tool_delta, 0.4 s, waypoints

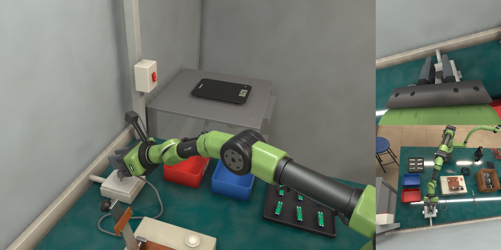R -171 499 622, -81 44 39, 43 0 90, 19. Camera 602, 1 53 85, 100 -2 0

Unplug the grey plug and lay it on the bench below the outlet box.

R496500501500500500536
